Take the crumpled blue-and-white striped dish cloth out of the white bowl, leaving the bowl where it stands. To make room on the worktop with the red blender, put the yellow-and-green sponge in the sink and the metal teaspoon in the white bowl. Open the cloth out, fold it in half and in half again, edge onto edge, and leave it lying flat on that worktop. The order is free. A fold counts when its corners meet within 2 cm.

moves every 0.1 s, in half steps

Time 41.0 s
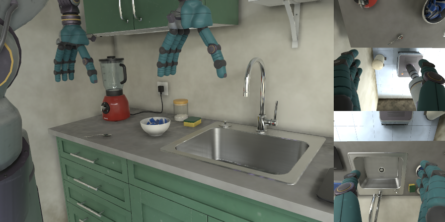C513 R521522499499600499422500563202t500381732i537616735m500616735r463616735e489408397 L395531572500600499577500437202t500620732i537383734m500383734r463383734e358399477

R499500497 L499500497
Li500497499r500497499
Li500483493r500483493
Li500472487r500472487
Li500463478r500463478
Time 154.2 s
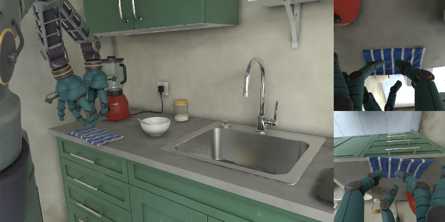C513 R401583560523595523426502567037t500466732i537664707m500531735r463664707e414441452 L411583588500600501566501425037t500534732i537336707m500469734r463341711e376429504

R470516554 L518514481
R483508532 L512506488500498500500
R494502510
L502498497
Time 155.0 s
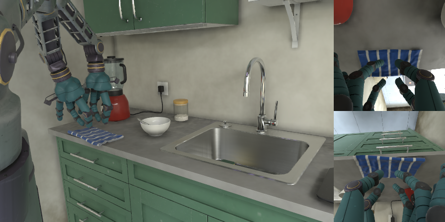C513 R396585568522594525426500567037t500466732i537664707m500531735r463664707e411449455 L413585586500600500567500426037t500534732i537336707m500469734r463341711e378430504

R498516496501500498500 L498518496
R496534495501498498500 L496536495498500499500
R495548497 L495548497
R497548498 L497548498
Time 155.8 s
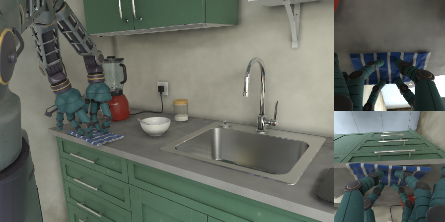C513 R395598568523594526425500566037t500466732i537664707m500531735r463664707e408456457 L412598585500600499567499426037t500534732i537336707m500469734r463341711e379437508

hold
R500500496 L499500497
hold
R499502497 L499502497
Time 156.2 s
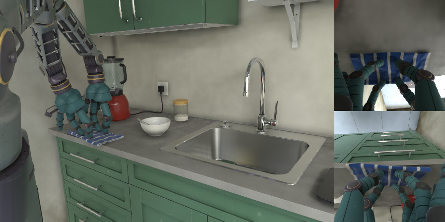C513 R395598568523594526425500566037t500466732i537664707m500531735r463664707e408456457 L412598585500600500567499426037t500534732i537336707m500469734r463341711e379437508

R499504497 L501504498
R499506497 L501506498
R501506498
R501506498 L499506497
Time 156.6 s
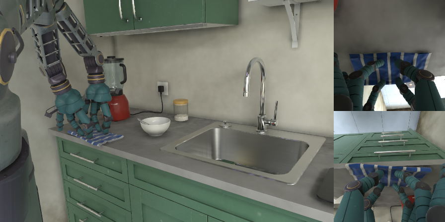C513 R395599568523594526425500566036t500466732i537664707m500531735r463664707e408457458 L412599586500600500567499426036t500534732i537336707m500469734r463341711e380438509

hold
hold
Rt500505500m500494500 Lt500496500m500504500r500495496
hold
R501506498t500505500m500494500 L499504497t500496500
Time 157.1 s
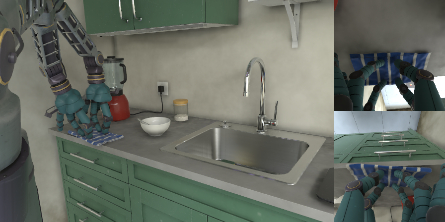C513 R395599568523594525425501566031t500468732i537664707m500527735r463664707e408457458 L412599586501600499567499426031t500531732i537336707m500472734r463337708e379438509

Rt500506500m500494500 Lt500496500m500504500
Rm500494500 Lt500496500
Rt500506500m500494500 L500506496t500496500m500504500
R498504499t500506500m500494500 Lt500496501m500504501
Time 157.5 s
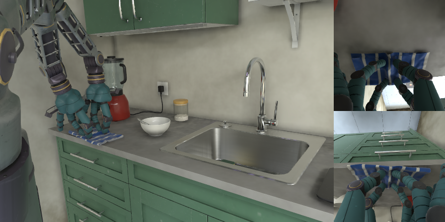C513 R396598568523594525425501566020t500472732i537664707m500521735r463664707e408457458 L413599586501600500567499426023t500527731i537336707m500476734r463336707e379438509

Rt500506500m500494500 Lt500496501
Rt500506499m500494499 Lt500496500m500504500
R499506497t500506499m500493499 L498506496t500495500m500505500
Rt500506500m500494500 Lt500495500m500505500
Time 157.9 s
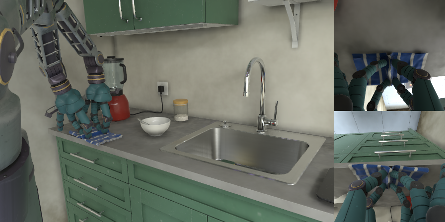C513 R396599568523594525425501566007t500478732i537664707m500514735r463664707e408457458 L413599586501600500567499426014t500522732i537336707m500480734r463336707e379438509

Rm500495500 Lm500504500
Rt500505500m500495500 Lt500496500m500505500
Rt500506500m500494500 L499504497t500496500
R498504499t500506499 Lt500496500m500504500
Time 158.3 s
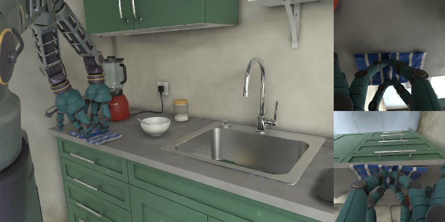C513 R396598568523594526425501566000t500481733i537664707m500509736r463664707e408457458 L413599585501600499567499426003t500517731i537336707m500486734r463336707e379438509

Rt500503499m500497499 L498506499t500496500m500504500
Rt500511496i500497503m500484493r500496503 Lt500496500m500505500
R499506497t500519491i500490508m500472485r500490508 L499506497t500501500m500505500
Rt500526488i500490508m500462479r500490508 L499506497t500495498i500501501m500507497r500501500
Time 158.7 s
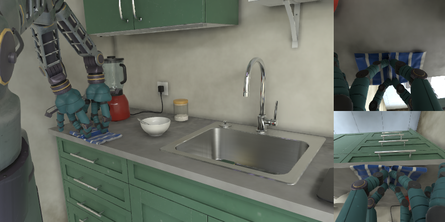C513 R396598568523594526425500566000t500482733i537658712m500509736r463658712e408457458 L412598586501600500567499426001t500517732i537336707m500488735r463336707e379438509

Ri500490508r500490508 Lt500486494i500507506m500520490r500505504
Ri500490507r500490507 L500504496t500478490i500510508m500531484r500510508
Ri500490507r500489507 Lt500476489i500510508m500535482r500510508
Ri500489507r500489507 L499506497i500510508r500510508
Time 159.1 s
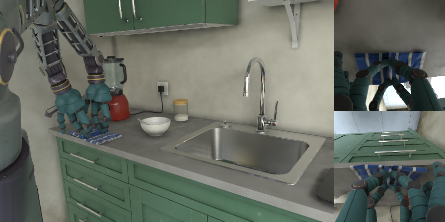C513 R396598568523594526425500566000t500482733i537646721m500509736r463645721e408456458 L412598586501600499567499426000t500516732i537346715m500488735r463346715e379438509

Ri500489507r500489507 Li500510507r500510507
Ri500489506r500489506 Li500511507r500511507
Ri500489506r500489506 Li500511507r500511507
Ri500490505r500489506 Li500511507r500511507
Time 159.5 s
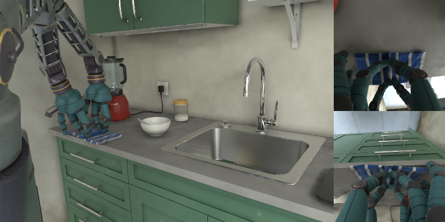C513 R396598568523594526425500566000t500482733i537632729m500509736r463632728e408456458 L412599586501600499567499426000t500516732i537359724m500488735r463359723e379438509

R498498499i500491504r500491505 L499498497i500511506r500511506
R497488498 L499486497502498501500i500510505r500511506
R499474497t500524489i500496502m500465481r500497501 L499474497i500508504r500510505
R499464497t500518492i500495502m500473486r500496502 L499462497i500508504r500508504
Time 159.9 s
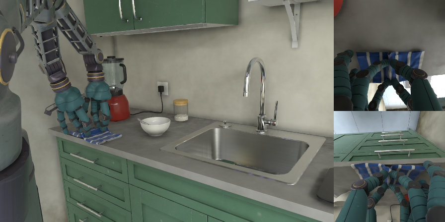C513 R395595568523594526425500566000t500482733i537625732m500509736r463624732e408455457 L412595586500600500568500427000t500516732i537371730m500488735r463372731e379436507

R502458501t500513495i500494502m500480491r500495502 L502454501501500503500
R504452505i500498501r500498501 L504450505
R508444507i500501500r500501499 L508444510
R507438511t500515494i500503499m500478490 L507440511
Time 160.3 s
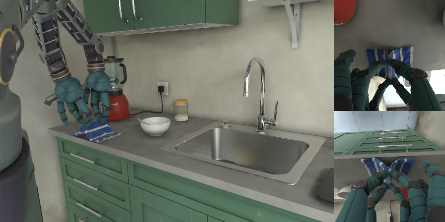C513 R396583570522594526425500566000t500482733i537622733m500509736r463622733e410449455 L413583588499600501568501427000t500516732i537375732m500488735r463375732e379431504

R506438513t500517493m500475488r500503499 L507438511
R507440511t500519492m500472486 L507440511
R509440512t500521491m500468484 L508440514
R509438512t500524489i500501500m500465481 L509440512
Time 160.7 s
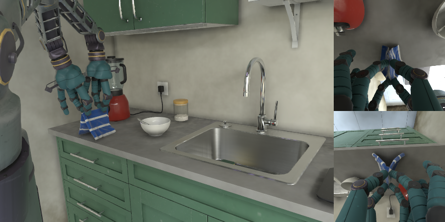C513 R397570573522594526425500566000t500482733i537623732m500509736r463624733e412445454 L415570591499600501568501427000t500516732i537376732m500488735r463375732e378427502

R507446511t500526488m500462479 L507444511
R507456509 L505456508
R504472505 L503472502
Rt500524489i500499500m500465481r500499500 L503488499
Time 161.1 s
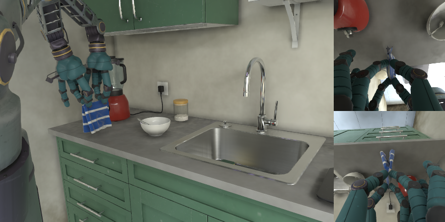C513 R398561576522594526425500566000t500482733i537624732m500509736r463624733e413444453 L416561593499600500568501427000t500516732i537376732m500488735r463375732e377425500

Rt500520491i500498500m500470485r500498500
Rt500515494i500496501m500477489r500496501
R500498496t500513495i500499501m500480491r500499500
Ri500501500r500501500
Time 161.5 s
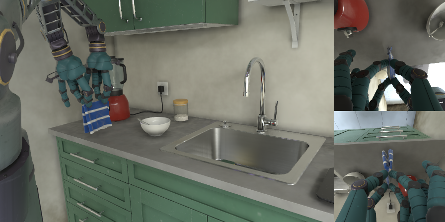C513 R399562576522594526425500566000t500482733i537622733m500509736r463621733e413444453 L416561593499600500568501427000t500516732i537376732m500488735r463375732e378425500

hold
Ri500501499r500502499
hold
hold
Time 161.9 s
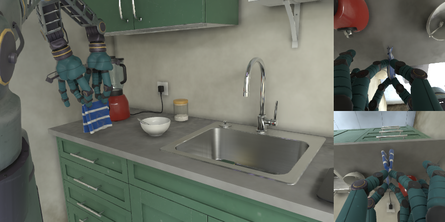C513 R399562576523594526425500566000t500482733i537623732m500509736r463623732e413444453 L416561593499600500568501427000t500516732i537376732m500488735r463375732e378425500

Ri500501500
hold
hold
hold
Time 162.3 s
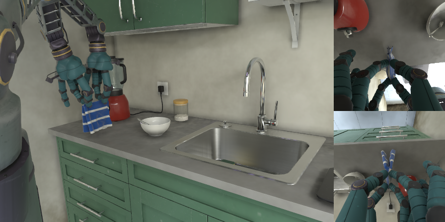C513 R399562576523594526425500566000t500482733i537624732m500509736r463624732e413444453 L416561593499600500568501427000t500516732i537376732m500488735r463375732e378425500

hold
hold
hold
hold
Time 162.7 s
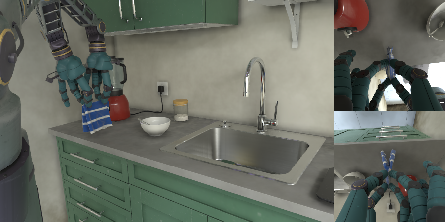C513 R399562576523594526425500566000t500482733i537624732m500509736r463624732e413444453 L416561593499600500568501427000t500516732i537376732m500488735r463375732e378425500

hold
hold
hold
R498516503 L497516505
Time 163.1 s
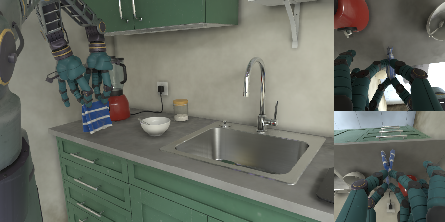C513 R398562576522594526425500566000t500482733i537624732m500509736r463624732e413444453 L416562593499600500568501427000t500516732i537376732m500488735r463375732e378425500

R498532508 L495534513501498498500
R504546505t500515494m500478490 L498548511
R512550495t500514495m500480491 L506548501
R524546479t500516494m500477489 L522546483
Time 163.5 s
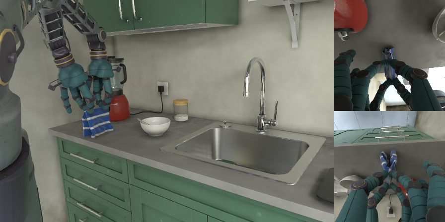C513 R400572576523594525425500566000t500482733i537624732m500509736r463624732e413449455 L416572595500600500568500427000t500516732i537376732m500488735r463375732e379430504

R533542468t500518492m500473487 L533542468501500498500
R537538464t500520491m500470485 L538540462
R538538462t500522490m500467483 L537540464
R537542461t500524488m500464480 L537540464
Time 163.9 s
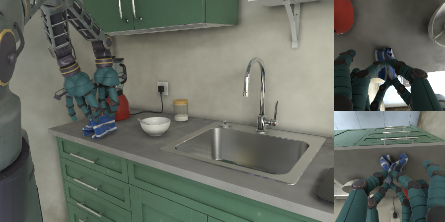C513 R408581569522594527425499566000t500482733i537624732m500509736r463624732e417444454 L424581588500600500568500427000t500516732i537376732m500488735r463375732e384432504

R537542464t500522490m500467483 L537540464
R537540464t500524489m500464480 L537540464
R537538464t500522490m500467483 L537538464
R535532465t500520491i500499500m500470485r500499501 L536532466
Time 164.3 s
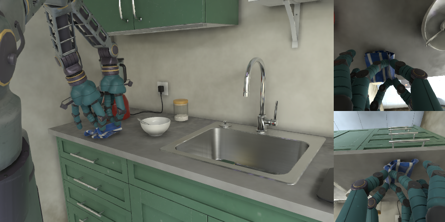C513 R416589562522594526425499566000t500482733i537624732m500509736r463624732e420442453 L432590581500600500568500427000t500516732i537376732m500488735r463375732e390434503

R534526466t500518492m500473487 L534526466
R530520469t500516494i500499500m500477489r500498501 L530520469
R529516471t500513495m500480491r500499500 L528514472
R527512474 L525510473
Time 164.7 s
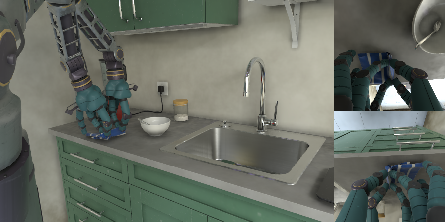C513 R423594556522594527425499566000t500482733i537622733m500509736r463622733e423439451 L439594575500600500568500427000t500516732i537376732m500488735r463375732e394435501

R524510475i500501500r500501499 L527510474
R523510477r500502500 L525510478
R522508478498500499500r500502500 L519508479
R513504487 L513504487
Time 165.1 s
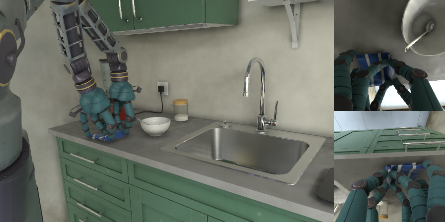C513 R428596552522594526425500566000t500482733i537624733m500509736r463624732e425437450 L444596571500600500568500427000t500516732i537376732m500488735r463375732e398435500

hold
R499500497 L499500497
hold
hold
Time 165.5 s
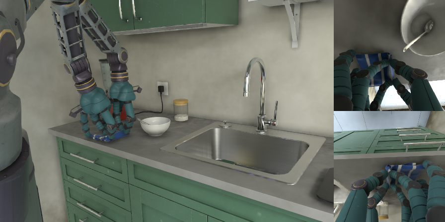C513 R428596552523594526425500566000t500482733i537624733m500509736r463624733e425437450 L444596571501600500568500427000t500516732i537376732m500488735r463375732e398435500

hold
R497484501 L497482501e490494501
R494466503 L494464503500502500500e485484498
R490452506t500515494i500501500m500478490 L490452506e484480495
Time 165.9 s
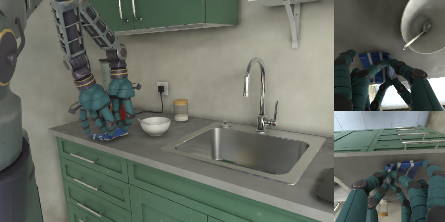C513 R427591553523594526425500566000t500482733i537624733m500509736r463624733e426435449 L443591571501600500568500426000t500516732i537376732m500488735r463375732e396433499

R490454506t500514495m500480491 L488452505e485482494
R488458509t500515494m500478490 L486454508499500502500e485484494
R486458512t500517493m500475488 L485458510e486486496
R483460513t500516493i500498500m500476488r500499500 L485460514e484488500
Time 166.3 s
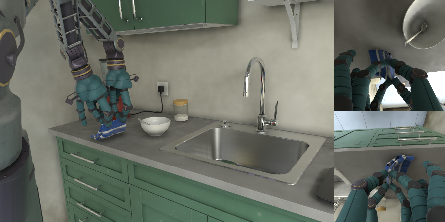C513 R424581556523594526425500566000t500482733i537625733m500509736r463624733e426432447 L440581574500600500568500426000t500516732i537376732m500488735r463375732e392428497

R480466514t500514495m500480491 L482464515
R478468517 L478468517
R478470517i500501500 L478470517
R479474516 L479474516
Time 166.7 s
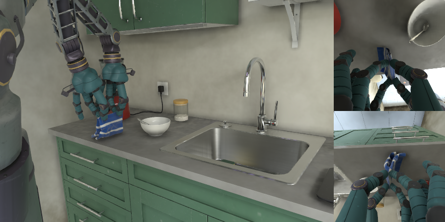C513 R419574560523594525425500566000t500482733i537623733m500509736r463623733e425432447 L435574578500600500568499426000t500516732i537376732m500488735r463375732e388426497

R483478513i500501500r500501500 L483476513
R490486506 L489486507
Rt500513494
hold
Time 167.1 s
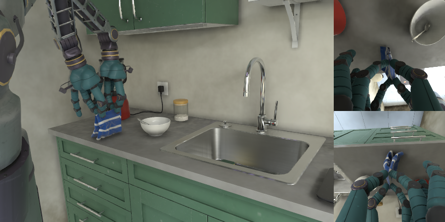C513 R417572561523594525425500566000t500482733i537624733m500509736r463624733e424432447 L433571580500600499568499426000t500516732i537376732m500488735r463375732e387425497

L502500497
L500498496502500501500
hold
hold
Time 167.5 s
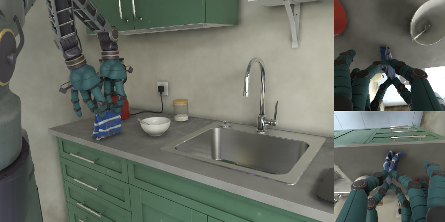C513 R417572561523594526425500566000t500482733i537624733m500509736r463624733e424432447 L433571580500600500568500426000t500516732i537376732m500488735r463375732e387425497

R489486507504500505500 L489488507504500505500
R474472520508500510500 L474472520508500510500
R460458528512500514500t500515494m500478490 L462458529512500514500
R452456534515500518500t500514495m500480491 L452456534515500518500
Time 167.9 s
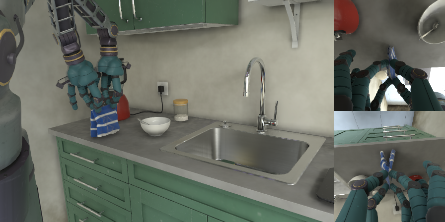C513 R410565567515594532425490566000t500482733i537624733m500509736r463624733e425430446 L427565585492599507567510427000t500516732i537376733m500488735r463375732e388422494

R446462540513500517500 L446464540515500518500
R445476546512500514500t500516494m500476489 L443476545511500516500
R441492549511500513500t500518492m500473486 L439490548509500512500
R439498548510500511500t500520491m500470484 L439498548510500511500
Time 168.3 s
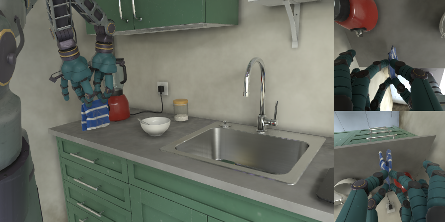C513 R397561577506592538427477565000t500482733i537624733m500510736r463624733e425432447 L413560596483597514566522428000t500516732i537376733m500488735r463375732e389421493

R443500545509500508500t500522490m500466482 L442500547510500511500
R442498543511498509500t500524489m500463480 L444500544508500510500
R453500537509498508500t500525488m500462479 L454500535507500509500
R465500528508498507500 L466500526506500506500
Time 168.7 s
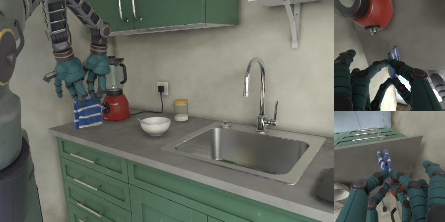C513 R386561587501591542429471564000t500482733i537624733m500510736r463624733e420440451 L402560605477596519564529429000t500516732i537376733m500488735r463375732e389424496

R481500512 L482500510504500505500
hold
Rt500523489m500465481r500499500 L503498495
R502498497502500501500t500518492i500497501m500472486r500496501
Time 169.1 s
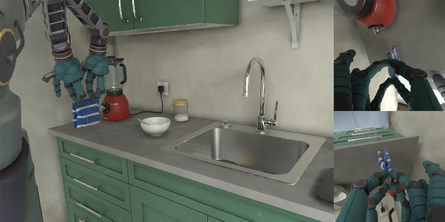C513 R384560588500590544429469563000t500482733i537624733m500510736r463623733e420441452 L401560606476595520564531429000t500516732i537376733m500488735r463375732e389425496

Rt500513495i500496502m500480491r500496501
R499502497i500498501r500499500 L499500497
Ri500501500r500502499
Ri500502499r500503499
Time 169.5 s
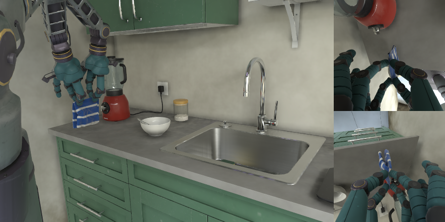C513 R384561588500590544429469563000t500482733i537622734m500510736r463621733e420441452 L400560606475595520564531429000t500516732i537376733m500488735r463375732e389425496

Ri500502499
hold
Ri500501499r500501500
hold
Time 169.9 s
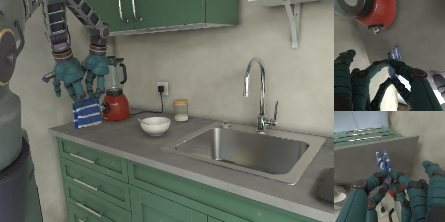C513 R384561588500590544429469563000t500482733i537623733m500510736r463624732e420441452 L400560606475595520564531429000t500516732i537376733m500488735r463375732e389425496

hold
hold
hold
hold
